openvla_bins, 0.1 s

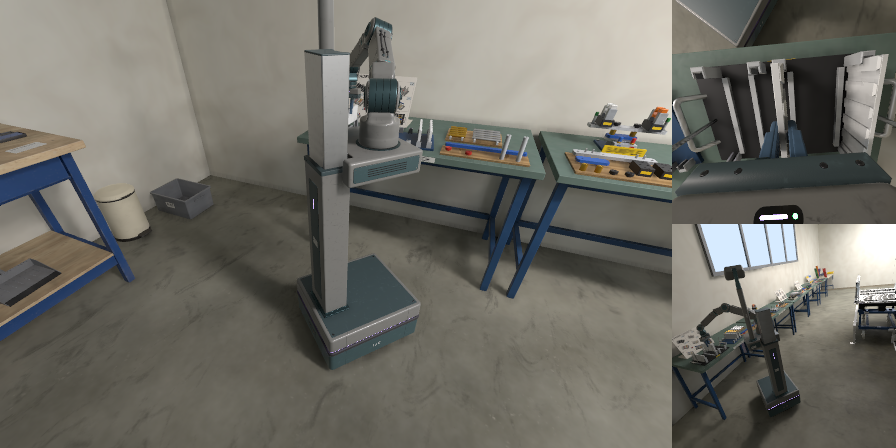R 72 -624 1676, -3 85 53, -92 -23 32, 12. Base. Camera 569, 0 -82 -57

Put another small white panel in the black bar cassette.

128 129 128 130 128 128 1 128 128 128
